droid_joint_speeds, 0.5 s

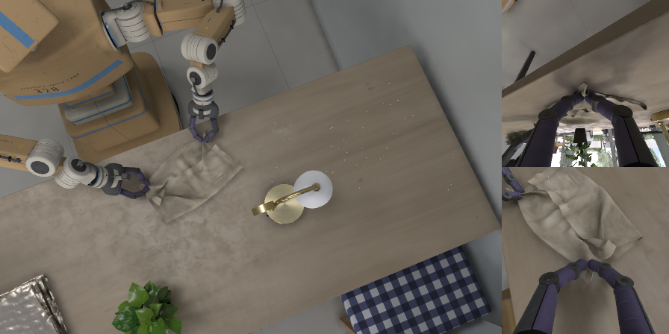R joints 132 -10 -112 64 -38 26 -150, 523 130 787, 25 53 -81, 91 -42 0, 0, tips 0 -5 147, 0 11 147. L joints 127 77 -87 126 -75 7 25, 445 349 767, 52 -28 -81, 48 88 1, 0, tips 0 7 147, 0 -9 147. Torso joints 189. Camera 772 382 1937, -16 6 -99, 36 93 0

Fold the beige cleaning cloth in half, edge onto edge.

[0.00, 0.00, 0.00, 0.00, 0.00, 0.00, 0.00, 1.00, 0.000, 0.000, 0.000, 0.000, 0.000, 0.000, 0.04, -0.02, 0.03, -0.01, -0.05, 0.05, 0.02, 1.00, 0.000, 0.000, 0.000, 0.000, 0.000, 0.000, 0.000]
